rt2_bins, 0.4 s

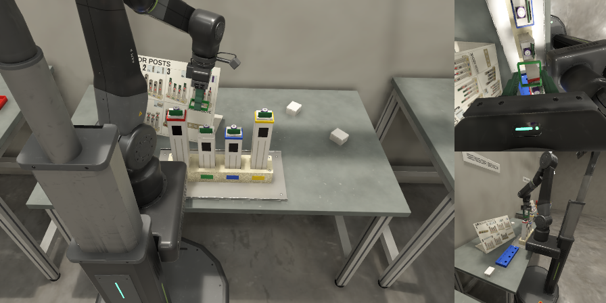R 277 -166 318, -14 14 -98, -99 7 15, 46. Base. Camera -521 -247 926, 70 -1 -72, 1 -100 2

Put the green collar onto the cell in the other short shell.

0 120 115 86 128 129 141 172 128 128 128
